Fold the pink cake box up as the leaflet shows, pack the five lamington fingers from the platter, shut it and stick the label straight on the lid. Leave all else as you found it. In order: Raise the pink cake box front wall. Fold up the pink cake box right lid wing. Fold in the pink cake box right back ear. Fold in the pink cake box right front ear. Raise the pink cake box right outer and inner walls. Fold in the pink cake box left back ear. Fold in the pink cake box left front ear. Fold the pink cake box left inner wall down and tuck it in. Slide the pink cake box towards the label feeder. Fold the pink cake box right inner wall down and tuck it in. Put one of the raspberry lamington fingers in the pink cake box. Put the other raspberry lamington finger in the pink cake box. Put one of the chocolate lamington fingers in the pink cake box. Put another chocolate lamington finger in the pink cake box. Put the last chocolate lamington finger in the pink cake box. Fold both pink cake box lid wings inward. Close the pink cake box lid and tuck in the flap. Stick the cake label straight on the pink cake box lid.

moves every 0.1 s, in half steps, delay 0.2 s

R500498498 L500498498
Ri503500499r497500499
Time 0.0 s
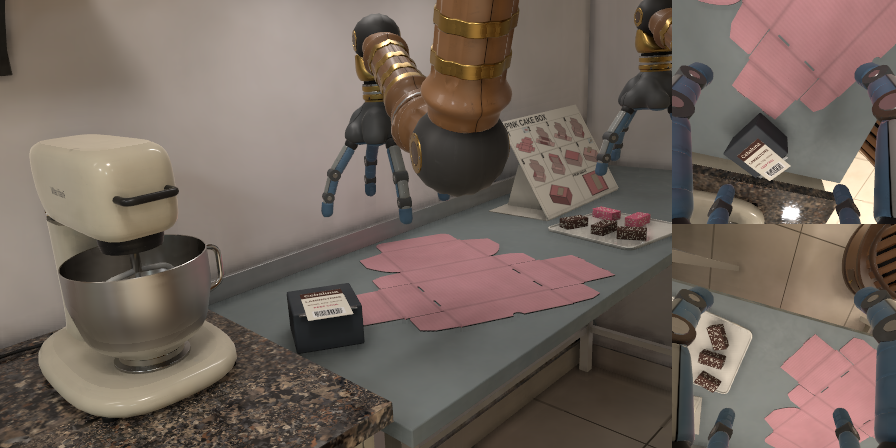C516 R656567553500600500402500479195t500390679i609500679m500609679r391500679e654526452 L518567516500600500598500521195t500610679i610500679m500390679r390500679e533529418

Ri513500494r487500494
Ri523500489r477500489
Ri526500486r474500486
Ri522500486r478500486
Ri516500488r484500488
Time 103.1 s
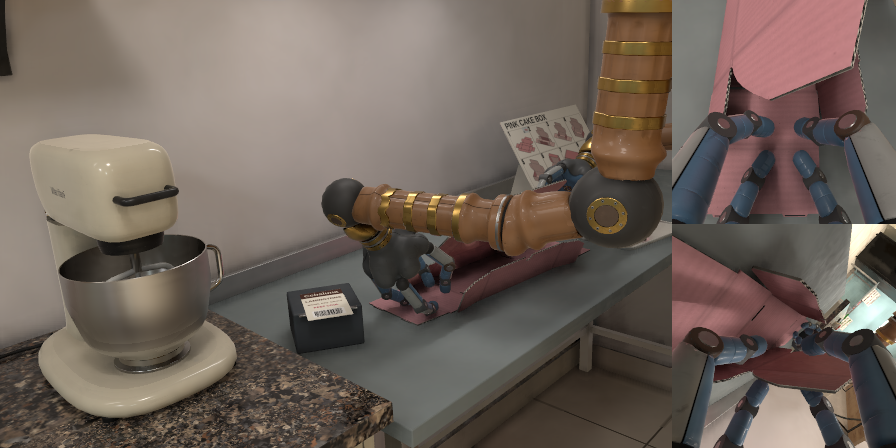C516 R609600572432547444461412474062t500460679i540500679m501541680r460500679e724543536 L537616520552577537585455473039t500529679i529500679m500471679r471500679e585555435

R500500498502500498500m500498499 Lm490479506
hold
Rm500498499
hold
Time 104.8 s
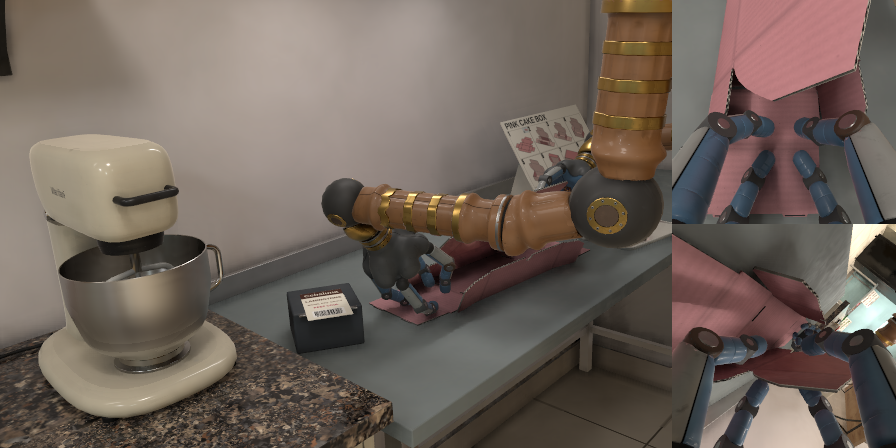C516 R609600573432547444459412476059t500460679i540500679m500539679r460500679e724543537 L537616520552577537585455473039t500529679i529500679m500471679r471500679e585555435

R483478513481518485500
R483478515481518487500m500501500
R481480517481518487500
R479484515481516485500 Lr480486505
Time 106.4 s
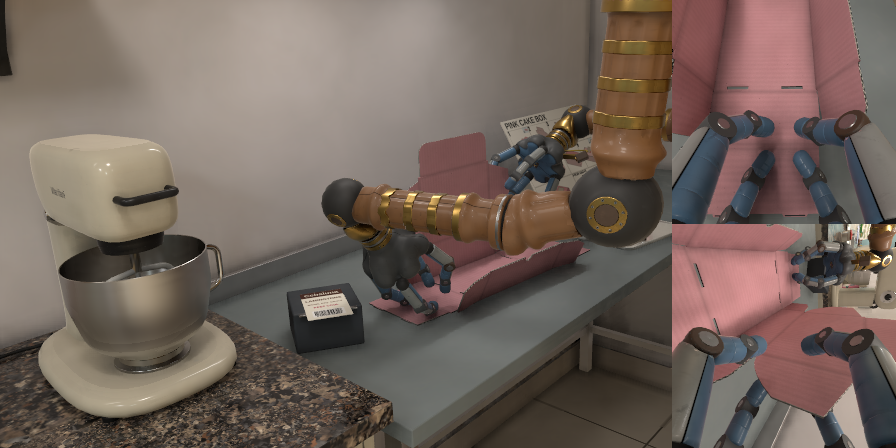C516 R593587591425547454434444551060t500460679i540500679m500540679r460500679e712545544 L537616520552577537585455474039t500529679i529500679m500471679r471500679e585555435

R477504523481516485500
R477504523481516485500
R478506525481516485500
R480510527483516485500
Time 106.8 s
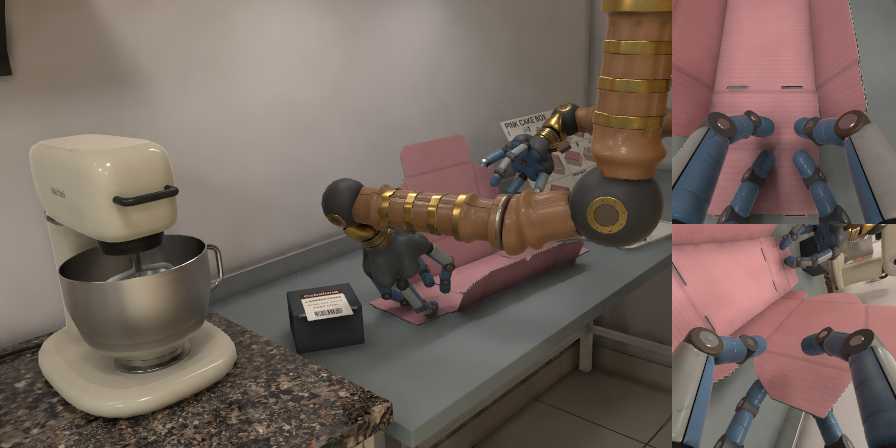C516 R588588597425549455436461566060t500460679i540500679m500540679r460500679e708545550 L537616520552577537585455474039t500529679i529500679m500471679r471500679e585555435

R480510525483516485500
R479510523483516485500
R483510521487512487500 L500510496
R489508517489510491500 L500494496r479487506
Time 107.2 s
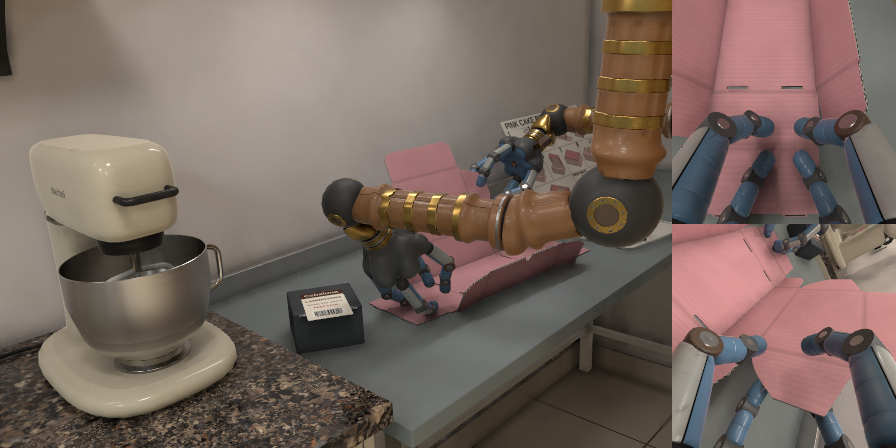C516 R583589604426551456440479577060t500460679i540500679m500540679r460500679e705542558 L537616520552577537585455474039t500529679i529500679m500471679r471500679e585555435

R493506508 L500474496t500505500i506500500m493472504r474488504
R498500500498504498500 L502456496500500502500t500511500i511500500m496470502r471492502
R500498496 L512446497499498508500t500516500i516500500m498472497r471498498
R502498496 L530440502493498518500t500518500i518500500m505494496r490508497
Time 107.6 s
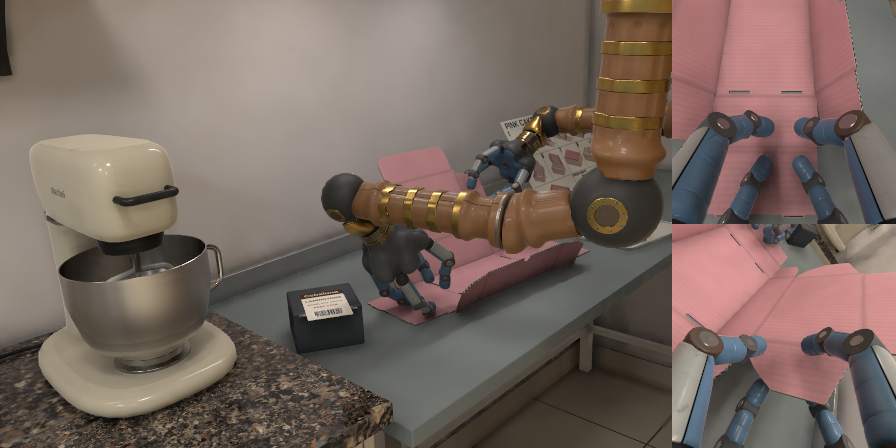C516 R581592608427552457445491583060t500460679i540500679m500540679r460500679e703541562 L536612521552577537586455474054t500530679i530500679m494457683r460491682e585555435

L551444509490498525500t500518500i519500500m507502497r499511497
L567452516490500527500t500518500i519500500m507502498r500510498
L573468517490500527500t500517500i519500500m503494499r493506499
L571484515490498527500t500517500i519500500m501487500r487503500
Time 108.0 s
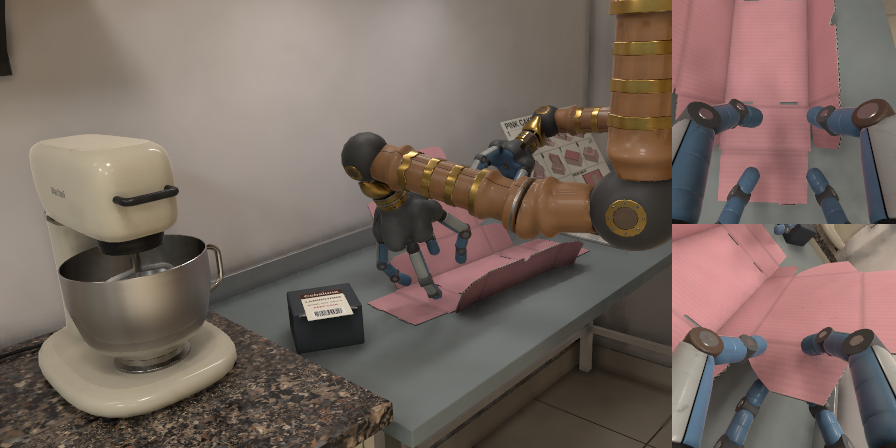C516 R580592608426553457445491583060t500460679i540500679m500540679r460500679e703541562 L542601521541585534591465477093t500551679i549500679m497438680r438494680e592555431

L569496514490498525500t500513500i515500500m500488500r489501500
L569500514492498525500
L569502516492498527500
L569502516490496529500
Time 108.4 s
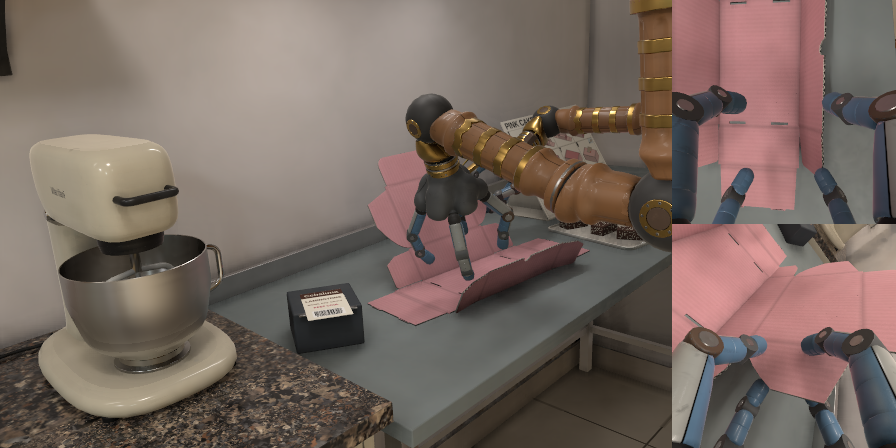C516 R581592608426552457445491583060t500460679i540500679m500540679r460500679e703541562 L557596525522594527597483481123t500572679i571500679m500429679r428500680e601554424

L559502514490498527500
L547504511489498523500
L533518512485500513500
L521536513478500499500
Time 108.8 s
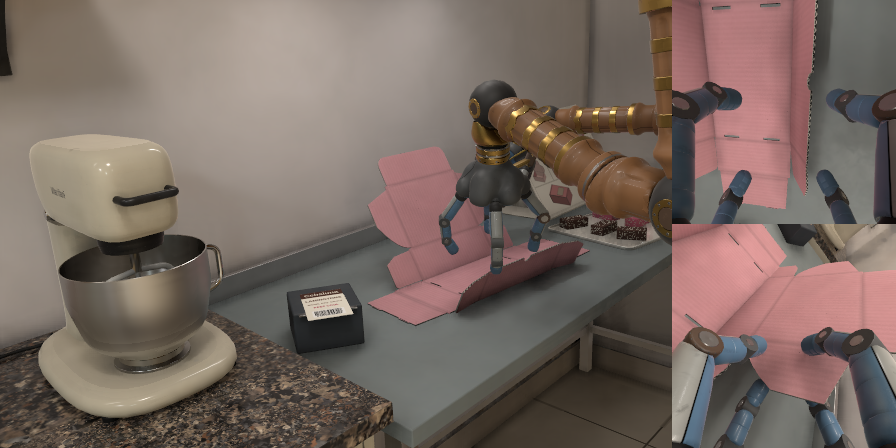C516 R581592608426553457445491583060t500460679i540500679m500540679r460500679e703541562 L571597529501598519599502483129t500575679i575500679m500426679r426500679e604554420

L509548511475500492500
L501552510479500489500
L498550506483500489500
L496544502489500491500
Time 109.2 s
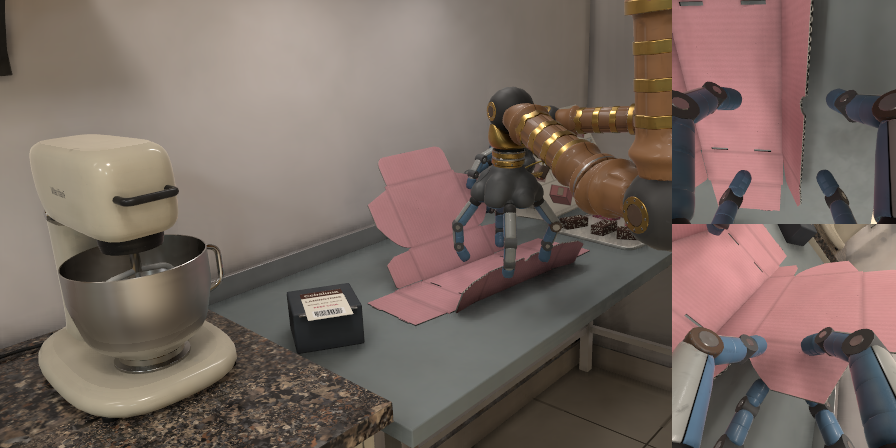C516 R581592608426553457445491583060t500460679i540500679m500540679r460500679e703541562 L576604531498600504599503483129t500575679i575500679m500426679r426500679e598555429

L494536500496500494500
L496528498
L498522498
L500518498
